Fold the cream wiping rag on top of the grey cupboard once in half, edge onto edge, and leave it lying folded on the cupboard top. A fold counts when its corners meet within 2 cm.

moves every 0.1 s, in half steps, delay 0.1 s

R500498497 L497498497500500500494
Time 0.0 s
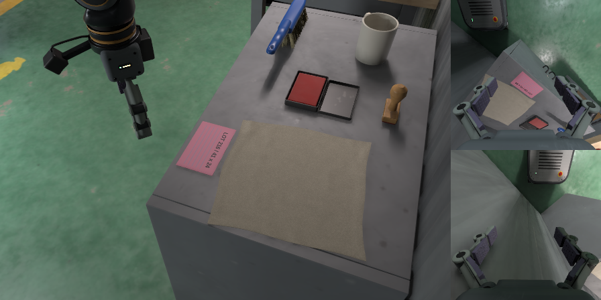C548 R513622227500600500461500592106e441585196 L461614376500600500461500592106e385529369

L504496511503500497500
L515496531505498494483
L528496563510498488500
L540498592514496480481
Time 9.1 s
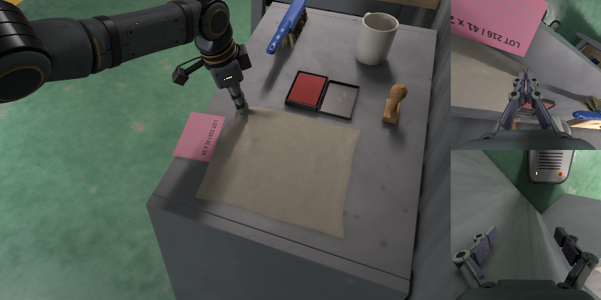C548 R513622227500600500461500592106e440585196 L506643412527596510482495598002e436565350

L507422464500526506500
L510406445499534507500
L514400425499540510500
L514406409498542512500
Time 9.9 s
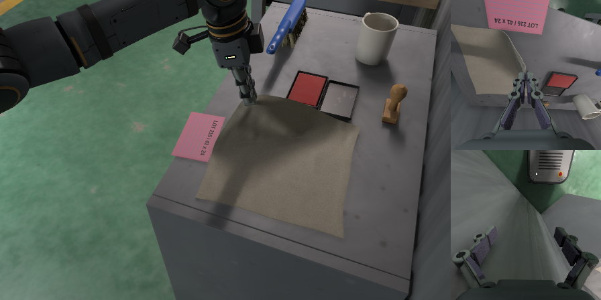C548 R513622227500600500461500592106e441585196 L508621393522597503516494599002e428570347

L459524381495544506500
L453554392495546506500
L448578406495546506500
L448586422495542506500
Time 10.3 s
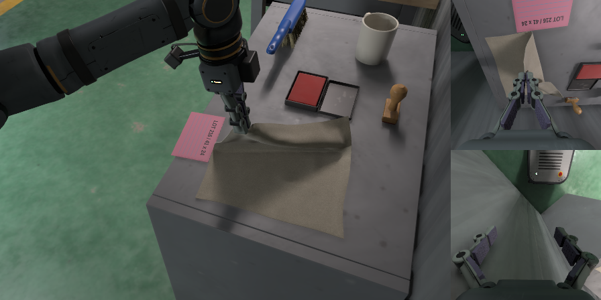C548 R513622227500600500461500592106e441585196 L503623375518598497538496592002e420575341

L460566448495530503500
L475538471496518502500
hold
hold
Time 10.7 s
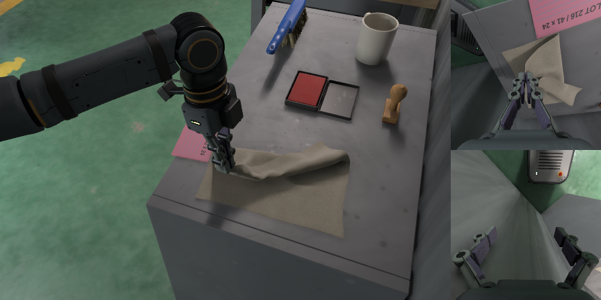C548 R513622227500600500461500592106e441585196 L497634365515599491555499584002e415579335

hold
hold
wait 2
L459518496
L423536495
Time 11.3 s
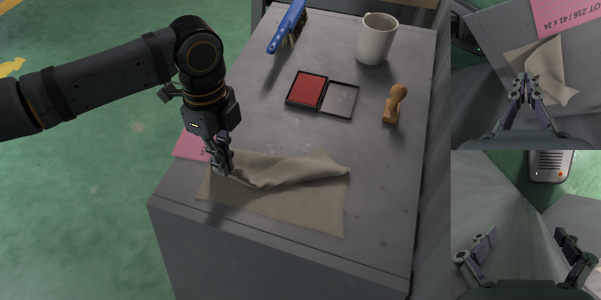C548 R513622227500600500461500592106e441585196 L497634365515598490556500583002e415579335

L417538496
hold
hold
hold
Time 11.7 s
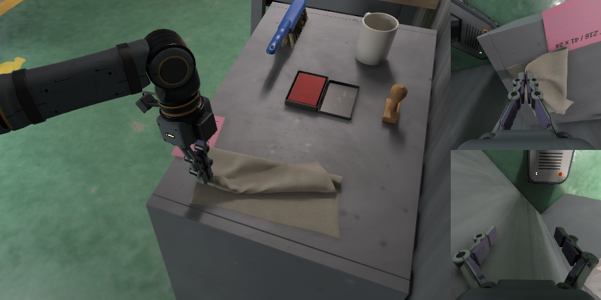C548 R513622227500600500461500592106e441585196 L486639365515598491556499583002e404578337

hold
hold
hold
hold
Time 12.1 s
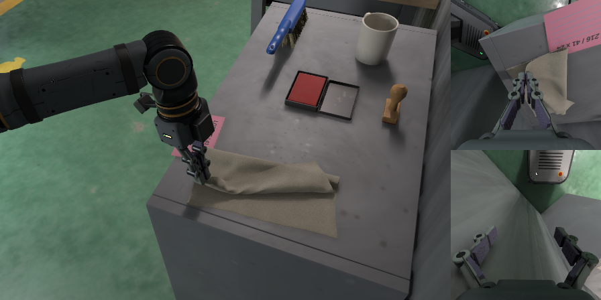C548 R513622227500600500461500592106e441585196 L486640365514598490556500583002e404578337

L492502488500502500500
L488508477
L485512469502504501500
L483512467502504501540
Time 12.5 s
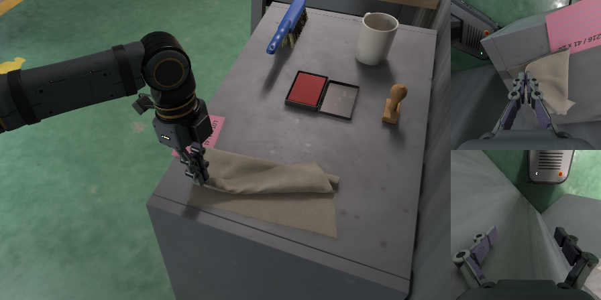C548 R513622227500600500461500592106e441585196 L485640364514598490556500583002e403578336

L487508476500504500540
L492504485500502500540
L496502492500500500540
L498500496500500500540
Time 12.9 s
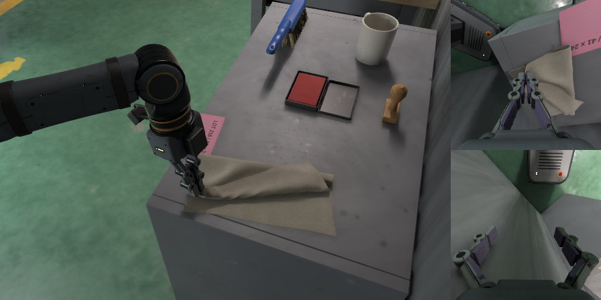C548 R513622227500600500461500592106e441585196 L483642360514599491558500582002e401579334

L500498497500500500540
L498498499500500500540
L498496499500500500532
hold
